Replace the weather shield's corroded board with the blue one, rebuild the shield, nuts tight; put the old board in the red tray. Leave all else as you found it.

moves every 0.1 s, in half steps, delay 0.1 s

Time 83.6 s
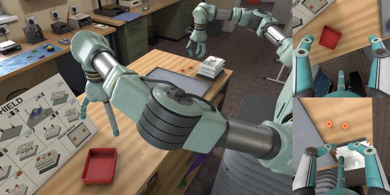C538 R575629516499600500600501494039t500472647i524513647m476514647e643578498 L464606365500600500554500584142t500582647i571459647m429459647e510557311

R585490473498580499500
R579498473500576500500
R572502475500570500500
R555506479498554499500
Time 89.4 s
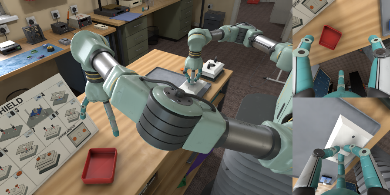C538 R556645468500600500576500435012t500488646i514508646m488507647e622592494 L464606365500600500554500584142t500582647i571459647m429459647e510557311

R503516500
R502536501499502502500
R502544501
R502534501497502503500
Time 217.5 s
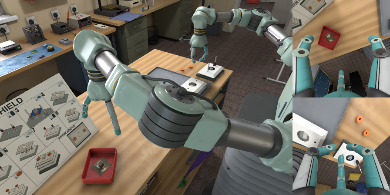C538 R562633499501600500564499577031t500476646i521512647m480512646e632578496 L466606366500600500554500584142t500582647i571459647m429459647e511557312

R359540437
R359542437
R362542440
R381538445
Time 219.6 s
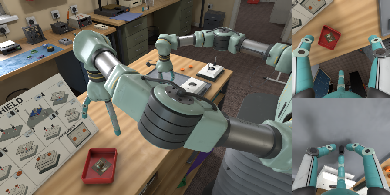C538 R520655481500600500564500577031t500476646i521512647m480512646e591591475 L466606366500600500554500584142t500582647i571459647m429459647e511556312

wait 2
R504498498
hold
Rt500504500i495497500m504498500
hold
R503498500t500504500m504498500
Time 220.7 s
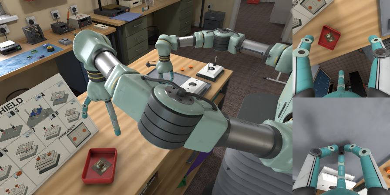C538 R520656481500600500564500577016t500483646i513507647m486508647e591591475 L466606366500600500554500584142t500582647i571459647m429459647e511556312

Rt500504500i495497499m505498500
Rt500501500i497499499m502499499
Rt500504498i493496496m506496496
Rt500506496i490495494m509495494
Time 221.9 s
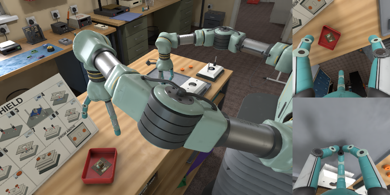C538 R521651481500600500564500577011t500485646i511505647m488507646e592589476 L465606366500600500554500584142t500582647i571459647m429459647e511556312

R606448527
R616456528
R617458529
R614456530e604486544
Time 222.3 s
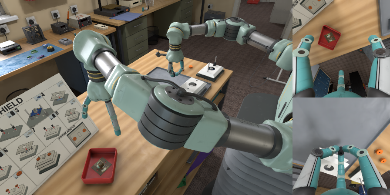C538 R539641486500600501564500577011t500485646i511505647m488507646e613581489 L466606366500600500554500584142t500582647i571459647m429459647e511556312

R611458530
R611458530
R610456531
R612456533
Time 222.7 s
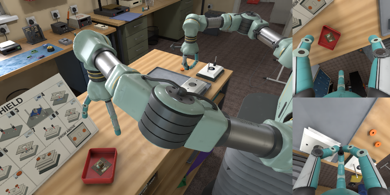C538 R559634492500600500564500577011t500485646i511505647m488507646e632578496 L466606366500600500554500584142t500582647i571459647m429459647e511557312

R612458533
R607466531
R598478526
R580492521
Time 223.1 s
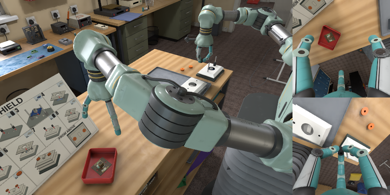C538 R578627498500600500564500577011t500486646i511505647m488507646e651576498 L466606366500600500554500584142t500582647i571459647m429459647e511557312

R555502513
R530504505
hold
hold
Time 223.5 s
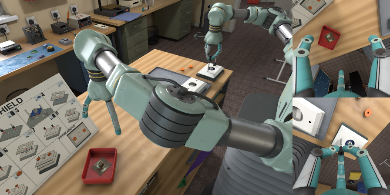C538 R587628501500600500564500577011t500486646i511505647m488507646e657577498 L466606366500600500554500584142t500582647i571459647m429459647e511557312

hold
R501504498
R501512498
R501516498
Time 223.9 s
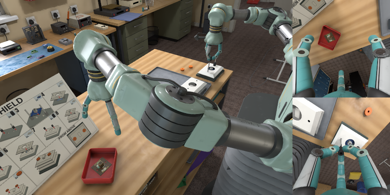C538 R587628501500600500564500577011t500486646i511505647m488507646e657578498 L466606366500600500554500584142t500582647i571459647m429459647e510557312

R500514497
R498508499
R498504499
R498500496
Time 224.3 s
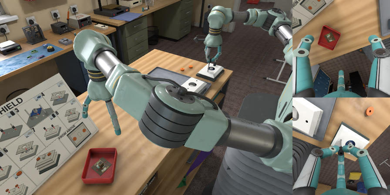C538 R587631501500600500564500577011t500486646i511505647m488507646e657579498 L466606366500600500554500584142t500582647i571459647m429459647e510557312

Rt500506497i491497495m507496496
R502498494
R504498495
R505498497
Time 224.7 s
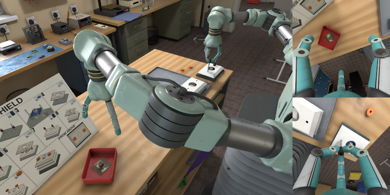C538 R587631500500600500564500577011t500486646i510506646m487507646e657579498 L466606366500600500554500584142t500582647i571459647m429459647e511557312

R506498500
R504500501
hold
R502500501
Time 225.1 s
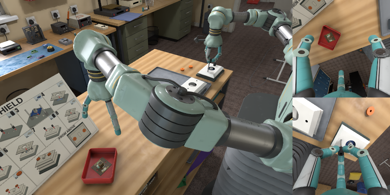C538 R587632501500600500564500577011t500486646i510506646m487507646e658579498 L466606366500600500554500584142t500582647i571459647m429459647e511557312

R500500500
hold
R500500497
R501502496
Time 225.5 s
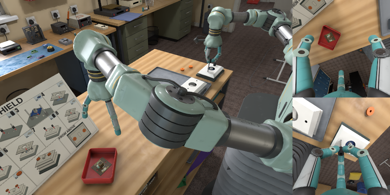C538 R587632501500600500564500577011t500486646i510506646m487507646e657580498 L466606366500600500554500584142t500582647i571459647m429459647e511557312

R501504496
hold
R503500497
hold
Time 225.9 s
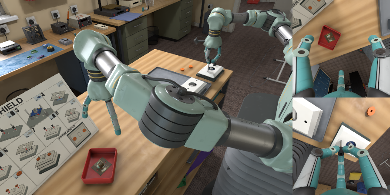C538 R587633501500600500564500577011t500486646i510506646m487507646e657580498 L466606366500600500554500584142t500582647i571459647m429459647e510557312

hold
hold
R501512498
R501528498
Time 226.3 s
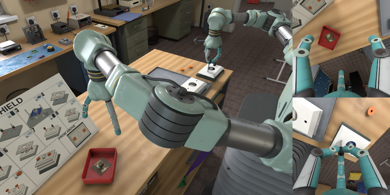C538 R587633501500600500564500577011t500486646i510506646m487507646e658580498 L466606366500600500554500584142t500582647i571459647m429459647e511557312

R501544498
R503548497
R501548498
R500544497
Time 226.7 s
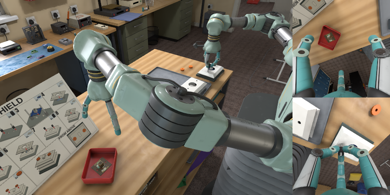C538 R587642501500600500564500577011t500486646i510506646m487507646e658584499 L466606366500600500554500584142t500582647i571459647m429459647e511557312

R501536498
R501524498t500505498i492496496m509496496
R501510498
hold
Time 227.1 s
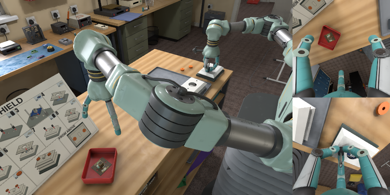C538 R587647501500600500564500577011t500486646i510506646m487507646e658587499 L466606366500600500554500584142t500582647i571459647m429459647e511557312

hold
R501500498500498500500t500504498i494497497m507497497
R501498498t500501499i498499499m502499499
R501496498t500499500i501500500m499500500
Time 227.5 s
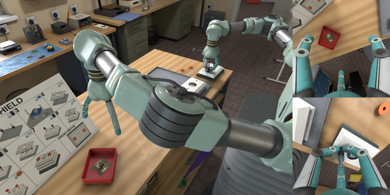C538 R587647501500600500564500577011t500486646i510506646m487507646e658587499 L466606366500600500554500584142t500582647i571459647m429459647e510557312

R500492497t500498500i502501500m498501500
R500472497t500497500i503502500m497502500
R498448496t500496500i503502500m496502500
R501426496t500488500i512507500m490506500
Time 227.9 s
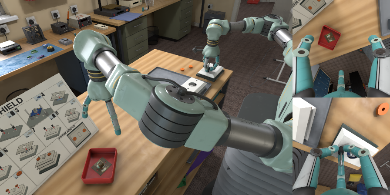C538 R587644501500600500564500577018t500482646i514508646m484509646e657585499 L466606366500600500554500584142t500582647i571459647m429459647e510557312

R501418493t500480501i518511500m483510500
R489422480t500474500i524514500m478513500
R467434461500502500500t500473500i525515500m476514500
R444458436t500473500i525514500m475515500
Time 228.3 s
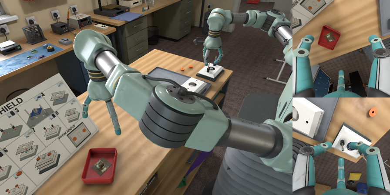C538 R585631498500600500564500577070t500455646i536521647m463521647e655579498 L466606366500600500554500584142t500582647i571459647m429459647e511557312

R427480416t500473500i525514500m475515500
R420502405t500474500i525514500m475515500
R420518403500502500500t500483500i518511499
R423538408t500490500i510506499
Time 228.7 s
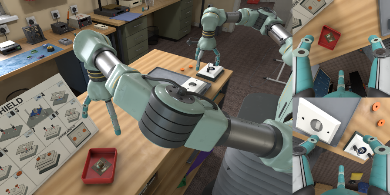C538 R571630483500600500565500576138t500423647i566538647m433539647e640577497 L466606366500600500554500584142t500582647i571459647m429459647e510557312

R427554413t500496500 L504496498
R433560424
R444558436
R461542453
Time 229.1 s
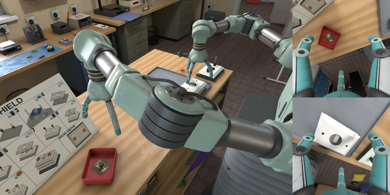C538 R559640469501600500565499576142t500419647i570540646m431540647e624583494 L466606366500600500554500584142t500582647i571459647m429459647e511556312

R476526469
hold
R498502493
hold
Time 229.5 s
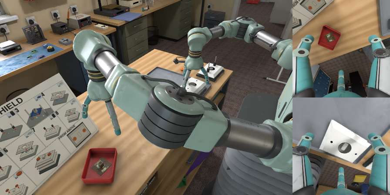C538 R556643465500600500565500576142t500419647i570540646m431540647e620585493 L466606366500600500554500584142t500582647i571459647m429459647e511556312

hold
R503498500
hold
hold
R504498501
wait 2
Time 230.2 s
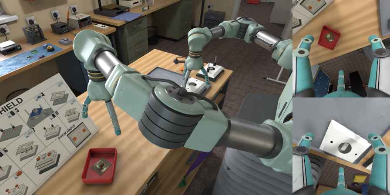C538 R556644465500600500565500576142t500419647i570540646m431540647e620585493 L466606366500600500554500584142t500582647i571459647m429459647e511556312

R503498500
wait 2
R503516500
R503532500
R503540500500502500500
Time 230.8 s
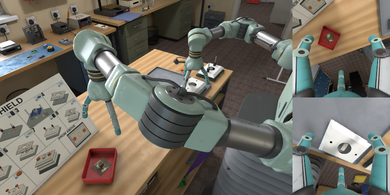C538 R556646465500600500565500576142t500419647i570540646m431540647e621587493 L466606366500600500554500584142t500582647i571459647m429459647e511556312

R503534500
R504526498
R504518498
R503512500
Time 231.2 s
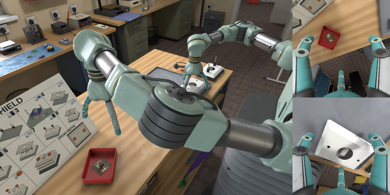C538 R556652465500600500566500575142t500419647i570540646m431540647e621590494 L466606366500600500554500584142t500582647i571459647m429459647e511556312

R503508500
R503506500
hold
hold
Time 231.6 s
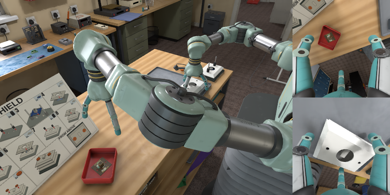C538 R556653465500600500566500575142t500419647i570540646m431540647e621591494 L466606366500600500554500584142t500582647i571459647m429459647e511556312

hold
R501498498t500505500i496498500m503498500
Ri495497500m504498500
Rt500505500m504498500
Rt500503500i496498500m503498500
Rt500503500i496497500m503498500
R503498500i496497500m503498500
Rt500503500i496498500m503498500
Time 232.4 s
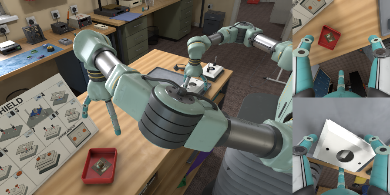C538 R556654465500600500566500575129t500427647i562536647m437536647e621591494 L466606366500600500554500584142t500582647i571459647m429459647e511556312

Rt500503500i496498500m503498500
Rt500503500i496498500m503498500
Rt500503500i496498500m503498500
Rt500503500i496498500m503498500
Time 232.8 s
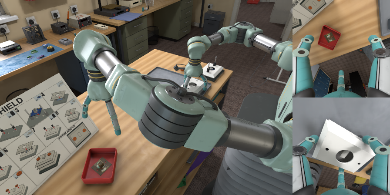C538 R556654465500600500566500575121t500430647i558533647m440534647e621591494 L466606366500600500554500584142t500582647i571459647m429459647e511556312

Rt500504500i501500500m499501500
Rt500502501i496498501m504498501
Rt500503501i492495501m508496501
hold
Rt500504500i491496501m508496501
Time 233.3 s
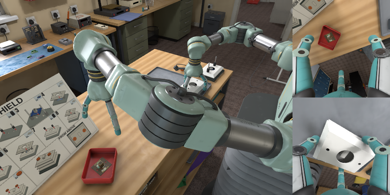C538 R556654465500600500566500575116t500433647i556531647m442533647e621591494 L466606366500600500554500584142t500582647i571459647m429459647e511556312

R501494498i492498501m507498501
R501476498
R503454503
R512430513m508497501
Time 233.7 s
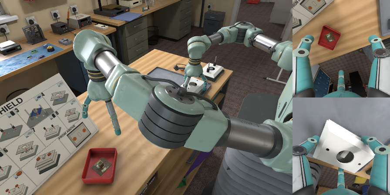C538 R556653465500600500566500575115t500434647i556531647m442533647e621591494 L466606366500600500554500584142t500582647i571459647m429459647e511556312

R528420526i492497501
R546416545
R561420561500498500500
R571430577
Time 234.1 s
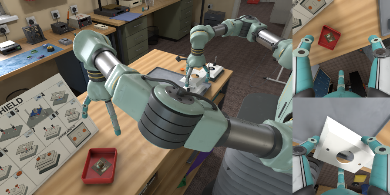C538 R560640469500600500566500575115t500434647i556532647m442533647e626583495 L466606366500600500554500584142t500582647i571459647m429459647e511556312

R576444584
R578460588i491498501m508498501
R580474587
R583486590500498500500
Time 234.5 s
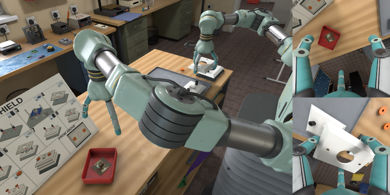C538 R574629486500600500565500576115t500434647i556532647m442533647e646577498 L466606366500600500554500584142t500582647i571459647m429459647e511556312

R585492591
R577496585501498498500
R566500570
R545500549
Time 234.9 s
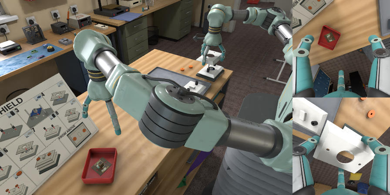C538 R588628502500600500564501577115t500434647i555532647m442533647e660578498 L466606366500600500554500584142t500582647i571459647m429459647e511556312

R528502529
R514500512
hold
hold
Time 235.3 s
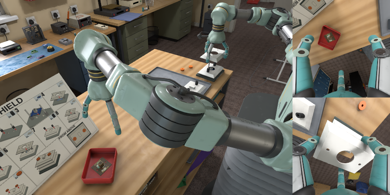C538 R593629507500600500564500577115t500434647i555532647m442533647e663579498 L466606366500600500554500584142t500582647i571459647m429459647e511557312

R500496497
hold
R500500497
R500512497500498500500
R500526497499498502500
R500536497
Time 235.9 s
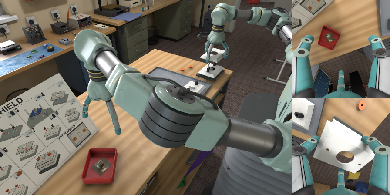C538 R593630507500600500564500577115t500434647i555532647m442533647e662579498 L466606366500600500554500584142t500582647i571459647m429459647e511556312

R498538499499498502500
R500530500t500501500i492498500m508499501
R501522498
R500512497
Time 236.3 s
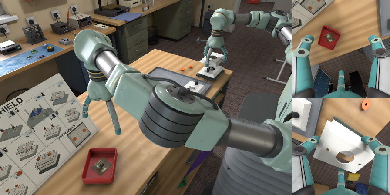C538 R593637508500600499563501578116t500434647i555532647m442533647e663582498 L466606366500600500554500584142t500582647i571459647m429459647e511556312

R498506496m508498501
R498502496
hold
R502498494
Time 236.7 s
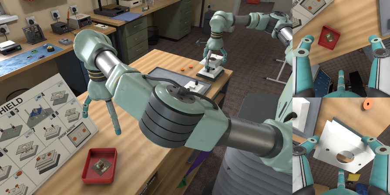C538 R592639507500600499563501578116t500433647i555532646m442533647e663583498 L466606366500600500554500584142t500582647i571459647m429459647e511556312

hold
R504498495
R504498498
R504500501
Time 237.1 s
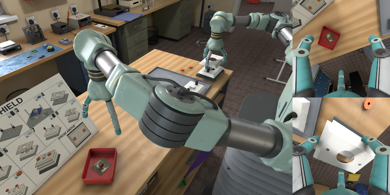C538 R592639507500600499563501578116t500433647i556532646m442533647e663583498 L466606366500600500554500584142t500582647i571459647m429459647e511556312

hold
R502498501
R498496499
Ri491498501
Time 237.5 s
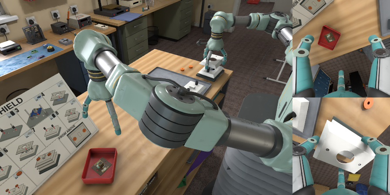C538 R593640507500600499563501578116t500433647i555532646m442533647e663583498 L466606366500600500554500584142t500582647i571459647m429459647e511556312

hold
R500500497
R501500496
R501500496
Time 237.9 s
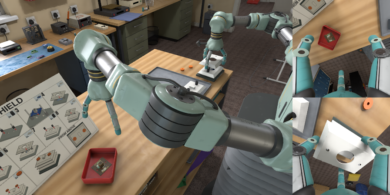C538 R592640507500600499563501578116t500433647i555532646m442533647e663583498 L466606366500600500554500584142t500582647i571459647m429459647e511556312

hold
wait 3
R500496494
hold
hold
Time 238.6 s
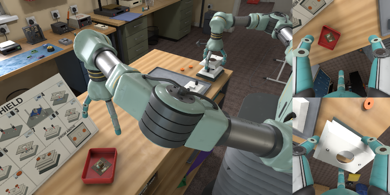C538 R592640507500600499563501578116t500433647i555532646m442533647e663583498 L466606366500600500554500584142t500582647i571459647m429459647e511556312

hold
R500512497
R498526499
R500538497
R501538498
